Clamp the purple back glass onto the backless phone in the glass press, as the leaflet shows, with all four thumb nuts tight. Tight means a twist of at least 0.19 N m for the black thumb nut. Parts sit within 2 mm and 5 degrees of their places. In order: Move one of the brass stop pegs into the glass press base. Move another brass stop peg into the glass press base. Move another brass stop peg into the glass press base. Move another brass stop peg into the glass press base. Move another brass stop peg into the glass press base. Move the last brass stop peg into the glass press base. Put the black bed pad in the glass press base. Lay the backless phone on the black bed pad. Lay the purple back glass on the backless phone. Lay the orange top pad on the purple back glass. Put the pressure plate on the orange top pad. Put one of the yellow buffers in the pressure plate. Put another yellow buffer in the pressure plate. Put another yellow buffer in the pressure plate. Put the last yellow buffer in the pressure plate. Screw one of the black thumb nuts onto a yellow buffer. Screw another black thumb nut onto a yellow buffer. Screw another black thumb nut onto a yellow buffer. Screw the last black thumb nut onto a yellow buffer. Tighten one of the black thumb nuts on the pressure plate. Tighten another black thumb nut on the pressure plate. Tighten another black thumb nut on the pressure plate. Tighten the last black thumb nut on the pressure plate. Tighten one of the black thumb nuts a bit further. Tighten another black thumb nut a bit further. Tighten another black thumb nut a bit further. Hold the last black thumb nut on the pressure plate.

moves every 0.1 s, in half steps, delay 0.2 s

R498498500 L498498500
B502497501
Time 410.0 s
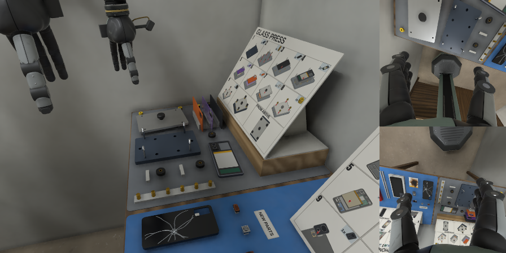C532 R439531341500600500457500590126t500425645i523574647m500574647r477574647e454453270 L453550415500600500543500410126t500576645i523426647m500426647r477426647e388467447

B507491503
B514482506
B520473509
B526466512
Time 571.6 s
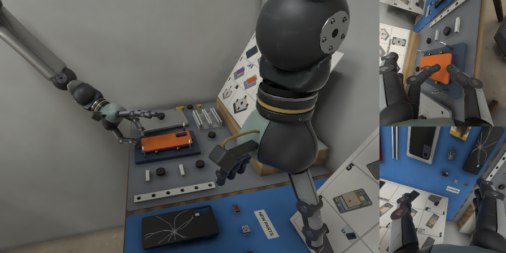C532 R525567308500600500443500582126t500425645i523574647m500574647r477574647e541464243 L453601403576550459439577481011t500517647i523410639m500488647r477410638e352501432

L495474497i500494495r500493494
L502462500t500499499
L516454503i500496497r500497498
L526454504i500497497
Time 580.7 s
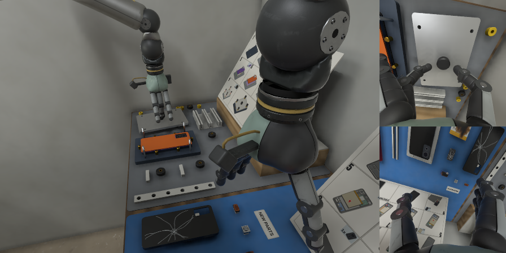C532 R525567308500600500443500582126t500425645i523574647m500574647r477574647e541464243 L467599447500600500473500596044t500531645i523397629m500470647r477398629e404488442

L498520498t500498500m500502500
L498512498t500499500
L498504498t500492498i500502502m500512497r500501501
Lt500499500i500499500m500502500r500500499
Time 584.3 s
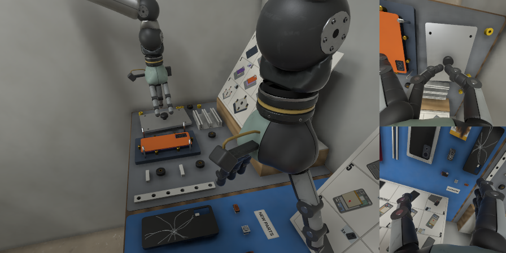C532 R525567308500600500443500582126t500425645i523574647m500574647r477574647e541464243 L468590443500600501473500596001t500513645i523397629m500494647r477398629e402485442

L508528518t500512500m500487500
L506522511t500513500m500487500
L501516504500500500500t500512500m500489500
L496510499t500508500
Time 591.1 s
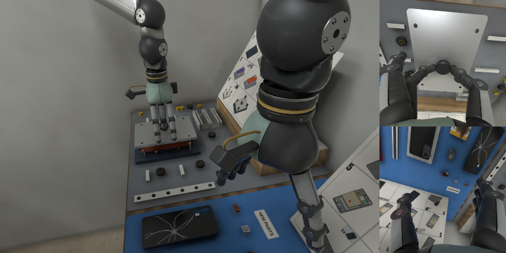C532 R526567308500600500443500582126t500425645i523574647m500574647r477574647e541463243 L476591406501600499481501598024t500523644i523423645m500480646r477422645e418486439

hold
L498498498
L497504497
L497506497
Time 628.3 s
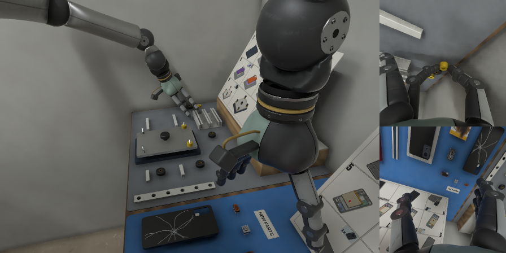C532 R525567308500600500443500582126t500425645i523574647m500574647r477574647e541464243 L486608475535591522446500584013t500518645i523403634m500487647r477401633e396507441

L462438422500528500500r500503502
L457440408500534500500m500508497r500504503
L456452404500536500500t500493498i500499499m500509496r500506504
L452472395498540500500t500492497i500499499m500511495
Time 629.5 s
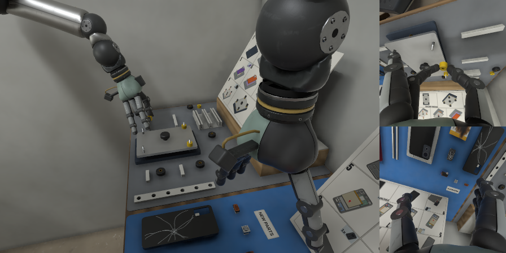C532 R525567308500600500443500582126t500425645i523574647m500574647r477574647e541463243 L459591419541591494516500599012t500517645i523413641m500487646r477416643e362497436

Lt500495499m500509497r500503501
Lt500496499i500497498m500507498r500501500
Li500496497r500497499
Li500495497r500496498
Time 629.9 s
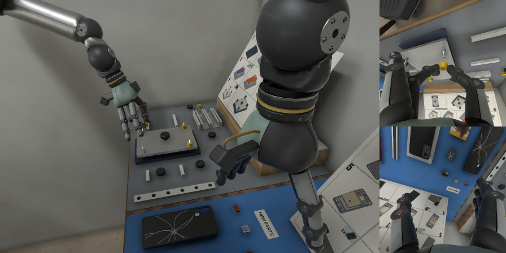C532 R525567308500600500443500582126t500425645i523574647m500574647r477574647e541463243 L458593415541591492521500598013t500517645i523414642m500487646r477421645e361498436

L494500499r500496498
L492502500
L489504502
L489504502
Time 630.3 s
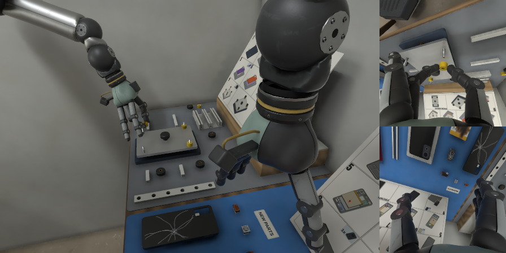C532 R525567308500600500443500582126t500425645i523574647m500574647r477574647e541463243 L457593415541591492521500598014t500518645i523412641m500486647r477418643e361498436

L492504498
L495506497
L496510499
L498510500
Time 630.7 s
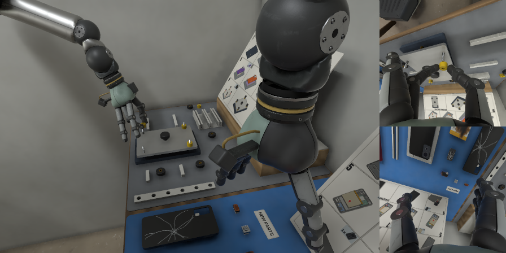C532 R525567308500600500443500582126t500425645i523574647m500574647r477574647e541463243 L455594415541591492521500598014t500518645i523410640m500486647r477417643e359498435

L498512498i500498498m500509496r500499500
L500510498m500507497
L500508498
L500508500
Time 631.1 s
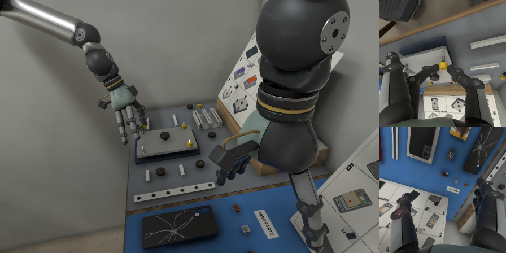C532 R525567308500600500443500582126t500425645i523574647m500574647r477574647e541464243 L455597415540591492521500598013t500517645i523410640m500487647r477417642e359498435

L500512498t500495498i500496497m500508497
L500512498t500494497i500497498m500510496r500501500
L500510498t500495498m500508497r500502501
L500508498t500496499m500507498r500502501
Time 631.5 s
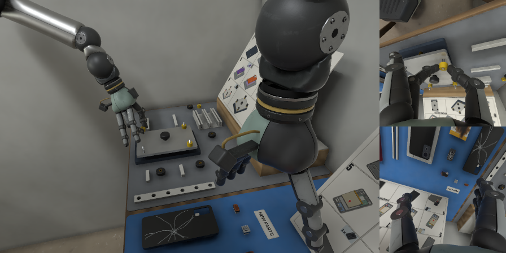C532 R525567308500600500443500582126t500425645i523574647m500574647r477574647e541464243 L455599415541591492521500598012t500517645i523413641m500487646r477416642e360499435

L500504498i500496497
Lm500508497
Lr500500499
Lt500495498m500510496r500501500
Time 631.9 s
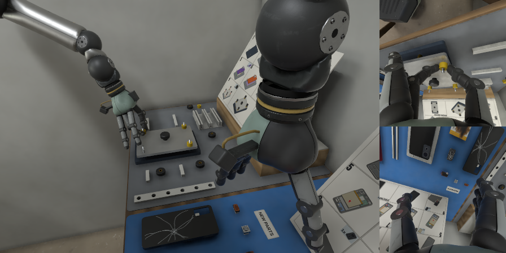C532 R525567308500600500443500582126t500425645i523574647m500574647r477574647e541464243 L455601416541591492521500598012t500517644i523413641m500487646r477418643e361500436

Li500497498m500508497
Lt500498499i500499499m500503499
Lt500501500i500499500m500499500r500499500
hold
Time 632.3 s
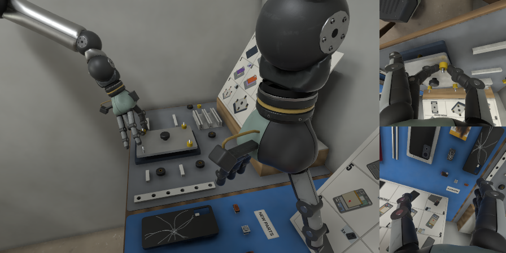C532 R525567308500600500443500582126t500425645i523574647m500574647r477574647e541464243 L455601415541591492521500598012t500517644i523413641m500487646r477419643e361500436

Lt500501500m500499500
Lt500502500m500499500
Lt500504500m500496500r500499500
Lt500507500i500494496m500492500r500493496
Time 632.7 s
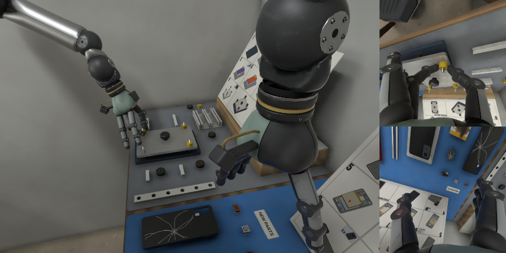C532 R525567308500600500443500582126t500425645i523574647m500574647r477574647e541464243 L455601416541591492521500598015t500518645i523413641m500485646r477417643e361500436

Li500490493m500493500r500487492
Lt500504500i500490493r500485490
Li500490492
Li500495496r500492494
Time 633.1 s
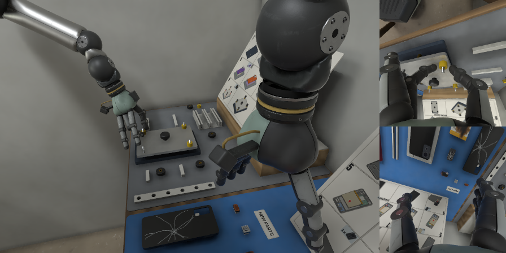C532 R525567308500600500443500582126t500425645i523574647m500574647r477574647e541463243 L455601415541591492521500598026t500523645i523408638m500479646r477412640e361500436

Li500496496r500495496
Li500497497
Li500497497r500497497
L498490498i500497498
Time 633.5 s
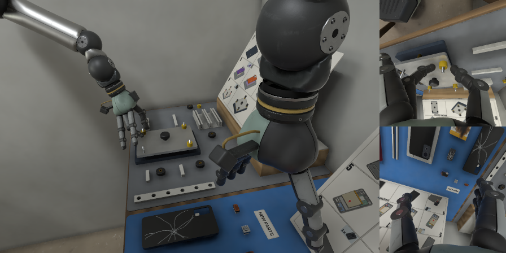C532 R525567308500600500443500582126t500425645i523574647m500574647r477574647e541463243 L455601415541591492521500598029t500525645i523400632m500477647r477401632e361500436

L498482498
L498474500i500496496
L503470503500502502500t500499500i500498498m500501500
L518476518502512509500t500498500i500499499m500504499r500501501
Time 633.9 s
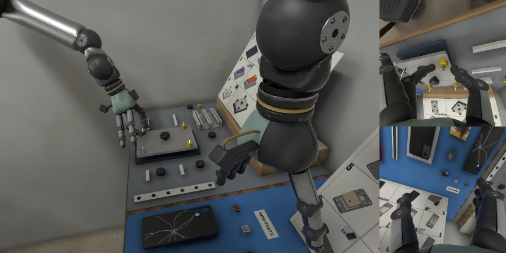C532 R525567308500600500443500582126t500425645i523574647m500574647r477574647e541463243 L455600415541591492521500598029t500525645i523400632m500477647r477398630e360499435

L538488541507526516500t500499500i500499499m500501500r500499500
L563500569513542525500t500497500i500500501m500504499r500501501
L583508588517556533500t500500501i500499500m500499500r500500499e671498534
L594512595521562535500
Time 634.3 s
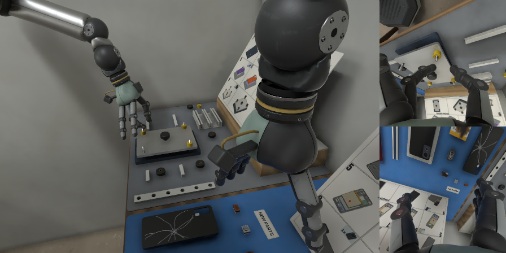C532 R525567308500600500443500582126t500425645i523574647m500574647r477574647e541463243 L458595419536593490527499596027t500524645i523398629m500479646r477398629e366499438

L592512594525560534500t500501500m500498501r500497497
L588514591530562531500
L586514591535562528500r500496496
L584512590538562521500r500496496
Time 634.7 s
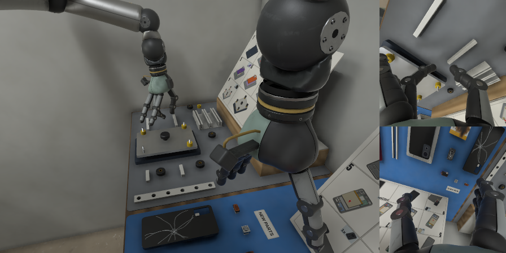C532 R526567308500600500443500582126t500425645i523574647m500574647r477574647e541464243 L477598440507600495568499573027t500524645i523398629m500479646r477401632e404498441

L584510592539564517500
L579514589542562513500
L578518583541560509500
L551518556527538506500
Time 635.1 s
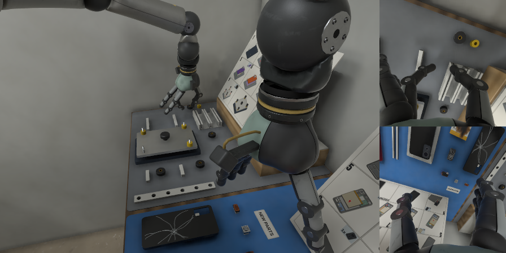C532 R526567308500600500443500582126t500425645i523574647m500574647r477574647e541463243 L496601461493598520594500534028t500524645i523397629m500478647r477400632e436498431

L521518525514516501500
L503512507
L498504502
hold
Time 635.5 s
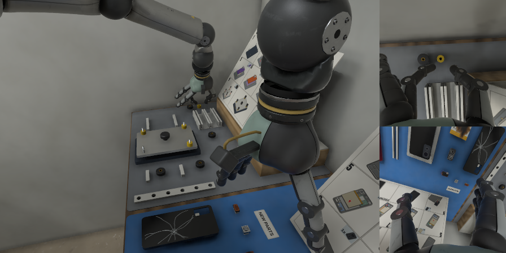C532 R526567308500600500443500582126t500425645i523574647m500574647r477574647e541463243 L508605474497592540600501505028t500524645i523397629m500478647r477400632e449503422

hold
hold
hold
L494498499
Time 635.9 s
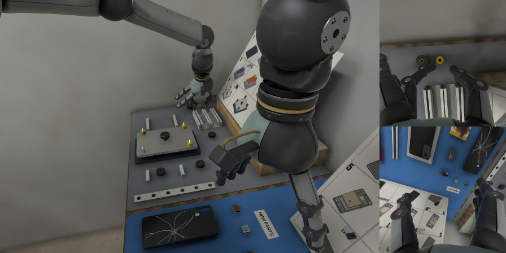C532 R525567308500600500443500582126t500425645i523574647m500574647r477574647e541463243 L508606474498591541600500505028t500524645i523397629m500478647r477400632e449504422

L494500501
hold
hold
hold
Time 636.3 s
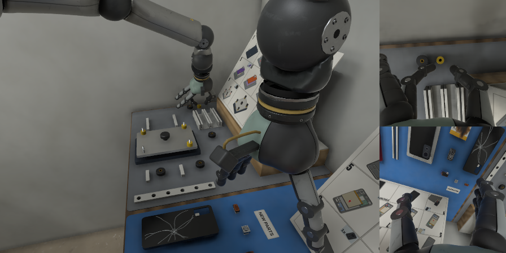C532 R525567308500600500443500582126t500425645i523574647m500574647r477574647e541463243 L507606474498591541600500505028t500524645i523397629m500478647r477400632e448504422

L497500497
L494506499498500500500
L494512499
L496514499
L498512498
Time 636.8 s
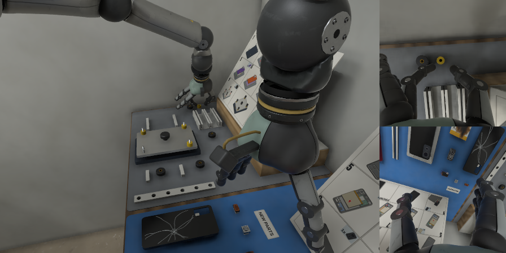C532 R526567308500600500443500582126t500425645i523574647m500574647r477574647e541463243 L507608474498592540600500505028t500524645i523397629m500478647r477400632e448504422

L498508500
L497502503
L496498507
L496498509
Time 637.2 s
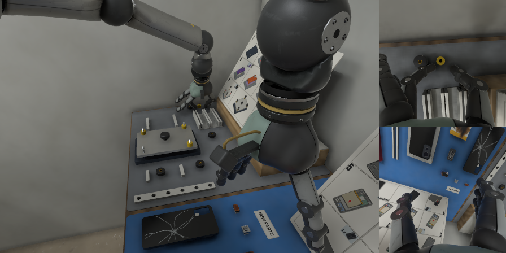C532 R526567308500600500443500582126t500425645i523574647m500574647r477574647e541463243 L507610474498592540600500505028t500524645i523397629m500478647r477400632e449507420

L496498509
L496500509
L496500507
L495498503
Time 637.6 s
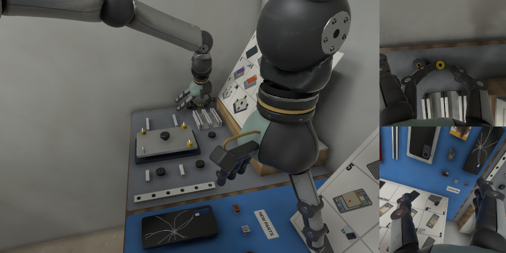C532 R525567308500600500443500582126t500425645i523574647m500574647r477574647e541463243 L507610477498592540600500505027t500524645i523397629m500478647r477400632e450508420

L493498503t500499500m500502500r500497497
L492498500t500496500m500505500
L490498498m500505500
Lt500496500m500505500r500497497
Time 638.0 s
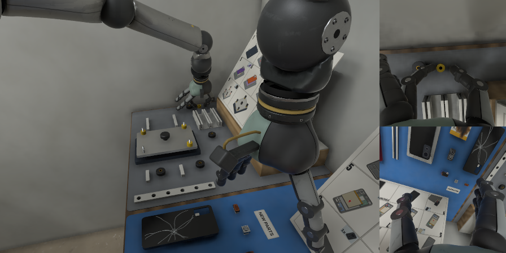C532 R526567308500600500443500582126t500425645i523574647m500574647r477574647e541463243 L507610478498592540600500505026t500523645i523397629m500479647r477400632e450508419

Lt500495500m500506500
L496494499m500506500
L496490499t500495500m500506500
L496488499t500499500m500502499
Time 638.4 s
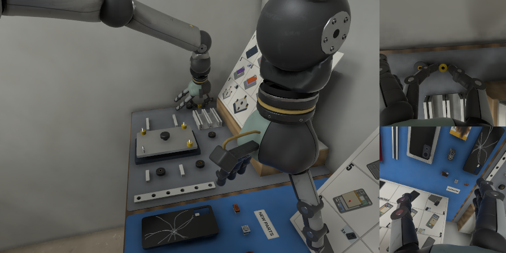C532 R525567308500600500443500582126t500425645i523574647m500574647r477574647e541463243 L506610478498592540600500505016t500519645i523397629m500485647r477401632e449508420

L497486497t500496498i500502502m500508496r500497498
L498482498t500492497i500506505m500514494r500501500
L497480495t500490496m500517493r500504503
L489474477500498500500t500490496i500506505r500506505
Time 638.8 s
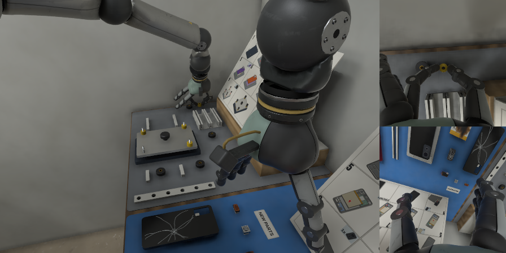C532 R525567308500600500443500582126t500425645i523574647m500574647r477574647e541463243 L506609478498592540600500505013t500518645i523397629m500487647r477401632e448506421

L477468456500496500500t500489496i500506505r500506505
L465460429500494500500i500506505r500507505
L453454406500492500500i500507505r500506504
L448450392500492500500i500507504r500506504
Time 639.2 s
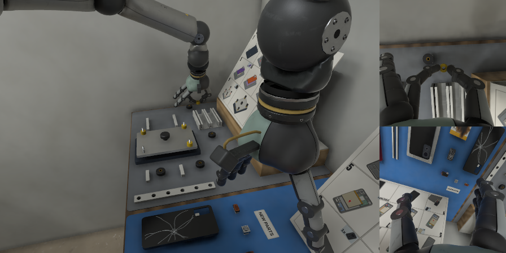C532 R526567308500600500443500582126t500425645i523574647m500574647r477574647e541463243 L503602471497591540600500507011t500517644i523405635m500488646r477406636e444500426

Re501502506 L445452385500492502500r500506504e477454513
L444466385498490502500i500505503e500450500
L442480385498488502500i500507504r500503502e510450492
L440492384500490502500e527456481
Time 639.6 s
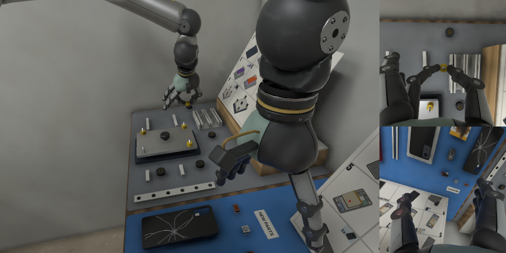C532 R525567308500600500443500582126t500425645i523574647m500574647r477574647e541464243 L492592448496591541599499512011t500517644i523413640m500488647r477413641e434491432

L439498386500490502500e536464475
L442500385500490502500e543474471
L444500383500490502500i500502501r500499499e559474456
L444500383497490503500e565474445
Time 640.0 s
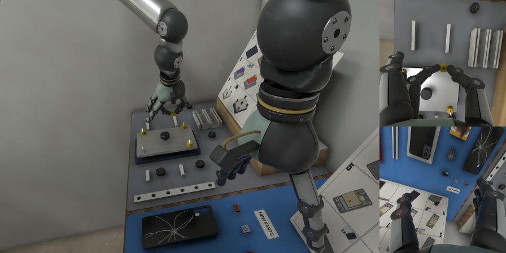C532 R526567308500600500443500582126t500425645i523574647m500574647r477574647e541463243 L479591423493591540598499520011t500517644i523419644m500488647r477415642e438481429

L442500381498490502500e566478441
L442500383500490502500r500502501e570488434
L448500394500490502500e567490429
L465508429500492502500e546502451
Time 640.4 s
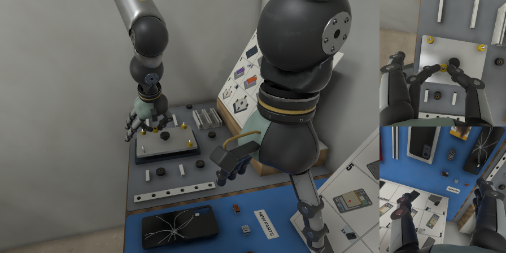C532 R526567308500600500443500582126t500425645i523574647m500574647r477574647e541464243 L467591398490591539596499526011t500517644i523420645m500488647r477414642e451475419

L482512469i500501500r500503501e521512478
L492510490e507508495
hold
L498500502498500500500i500501500r500503501
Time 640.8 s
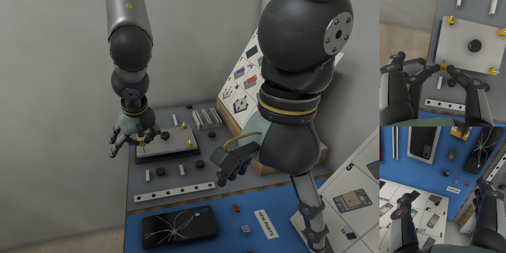C532 R526567308500600500443500582126t500425645i523574647m500574647r477574647e541464243 L461592385487591539595500531011t500517644i523421645m500488647r477418643e461475408

hold
hold
hold
hold
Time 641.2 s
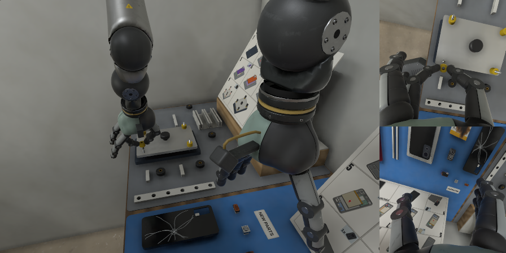C532 R526567308500600500443500582126t500425645i523574647m500574647r477574647e541464243 L461593385487592538595500531011t500517644i523422645m500488647r477421644e461475408

L500500502
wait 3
L498500502
L497502505
L496502509
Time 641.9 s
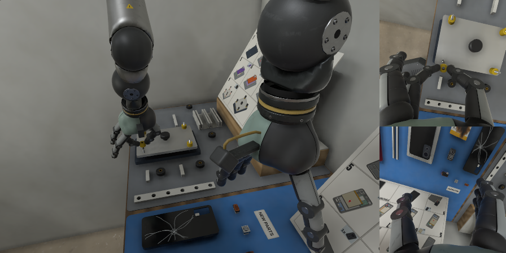C532 R526567308500600500443500582126t500425645i523574647m500574647r477574647e541464243 L461593385487592538595500531011t500517644i523422645m500488647r477421644e461475408

L493502511
L494504509
L494506507
L497506505
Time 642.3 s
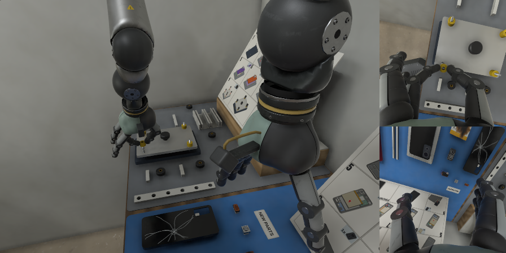C532 R526567308500600500443500582126t500425645i523574647m500574647r477574647e541464243 L461593387487592538595500531011t500517644i523422645m500488647r477421644e460476409

L497508503
L498508502
L496508501
L496508499
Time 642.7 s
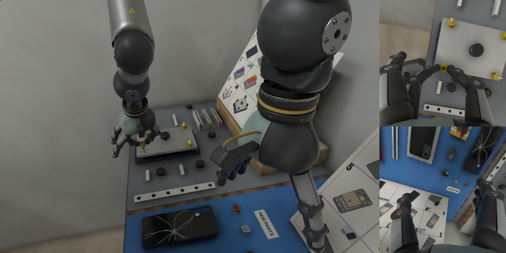C532 R526567308500600500443500582126t500425645i523574647m500574647r477574647e541464243 L460595388487592538595500531011t500517644i523422645m500488647r477421644e460477410

L498510500
L500510500
L498510500
L498510500
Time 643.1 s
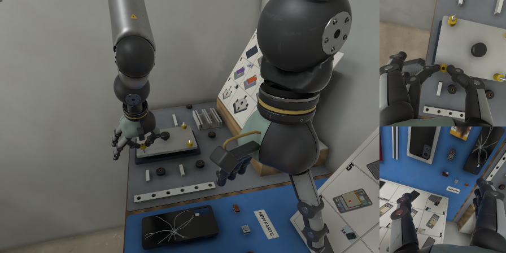C532 R526567308500600500443500582126t500425645i523574647m500574647r477574647e541464243 L460597388487592538595500531011t500517644i523422645m500488647r477421644e460479410

L496510499
L496508499
L498508500
L498508500
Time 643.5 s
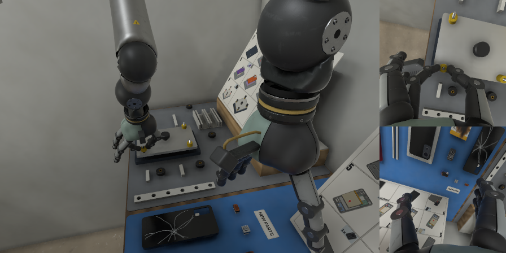C532 R526567308500600500443500582126t500425645i523574647m500574647r477574647e541464243 L460600388487592538595501531011t500517644i523422645m500488647r477421644e461481410

hold
hold
hold
Lt500495498m500508497
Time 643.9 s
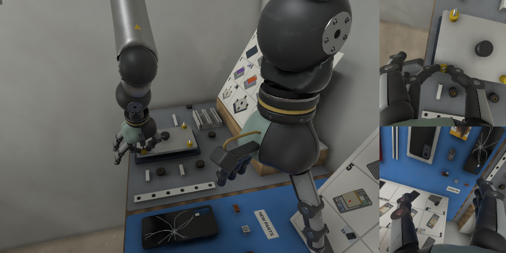C532 R526567308500600500443500582126t500425645i523574647m500574647r477574647e541464243 L460601388487592538595500531011t500517644i523422645m500488647r477421644e461482410

Lt500499500m500501500
Lt500501500m500499500
Lt500501500
Lt500501500m500499500
Lt500501500
Lt500505500i500498499m500495500r500498499
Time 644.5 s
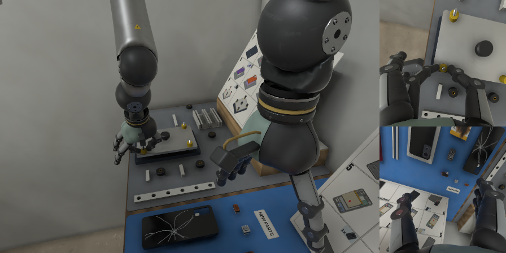C532 R526567308500600500443500582126t500425645i523574647m500574647r477574647e541464243 L460601388487592538595500531015t500519645i523422645m500486647r477421644e461482410

Lt500510500i500488494m500491500r500488494
Lt500511500i500483491r500486492
Lt500510500r500486492
Lt500507500i500487491r500487491
Lt500504500i500492494r500490492
